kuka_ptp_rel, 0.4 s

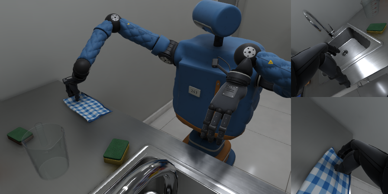R joints -31 129 16 96 86 -78 126, 504 -545 16, 0 0 -100, -10 -99 0, 23, tips 16 27 123, 25 66 125, 6 66 125, -14 66 121. L joints 109 47 -69 127 76 -102 75, 472 175 167, 0 0 -100, -100 0 0, 96, tips 17 13 122, 29 -106 123, 6 -107 125, -18 -107 121. Torso joints 275. Camera 994 329 563, -67 -55 -51, -63 78 -1

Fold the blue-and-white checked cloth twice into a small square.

R: PTP_REL {A1 -0.21, A2 0.47, A3 0.36, A4 0.49, A5 0.29, A6 -0.20, A7 0.75}
R: GRIP(11.2)
R: SET_thumb({thumb_x 0.1, thumb_y 4.7, thumb_z 0.7})
R: SET_index({index_x -1.6, index_y -6.8, index_z 0.1})
R: SET_middle({middle_x 0.0, middle_y -6.0, middle_z 0.1})
R: SET_ring({ring_x 0.5, ring_y -5.9, ring_z 0.0})
